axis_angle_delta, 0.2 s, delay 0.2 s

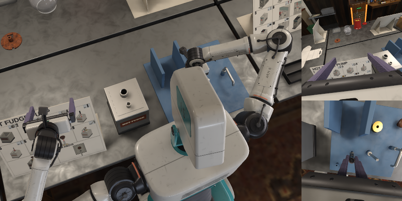R 378 -209 112, 0 0 -100, -7 -100 0, 23. L 404 352 387, 78 -16 -61, -20 -98 0, 128. Base. Camera -189 240 1460, 39 -18 -90, -42 -91 -1

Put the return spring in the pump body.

right position: -0.1 -0.1 0.7; rotation: -0.50 0.87 -0.01 0.2; gripper: 1.7
left position: 0.0 0.0 0.0
base: 0.0 0.0 0.0
